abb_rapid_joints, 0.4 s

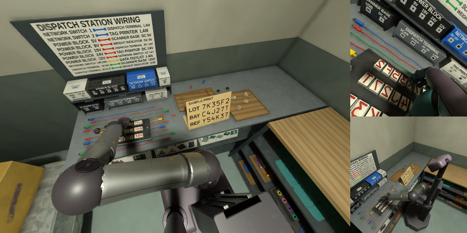R joints -85 60 -52 102 45 14 25, 479 336 65, 2 4 -100, 99 -10 1, 87, tips 15 -4 125, 21 98 126, 4 98 125, -12 99 121, -27 95 107. Torso joints 758. Base. Camera 9 134 772, 54 -18 -82, -32 -95 0
MoveAbsJ [-84.8,59.9,-51.9,101.9,44.8,14.0,25.0], vmax, fine, tool0;
g_MoveTo 87.5;
Set_thumb [14.6,-4.4,124.9];
Set_index [20.7,97.8,125.7];
Set_middle [4.2,98.3,125.4];
Set_ring [-12.4,98.9,121.5];
Set_little [-27.3,95.5,106.7];
Set_torso [758.2];
Set_base [0.0,0.0,0.0];

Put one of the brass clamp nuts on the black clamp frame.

MoveAbsJ [-85.5,59.2,-53.0,102.0,44.3,15.2,25.1], vmax, fine, tool0;
Set_thumb [14.6,-3.6,124.9];
Set_middle [4.2,97.9,125.4];
Set_ring [-12.3,99.1,121.5];
Set_little [-28.1,98.1,105.1];
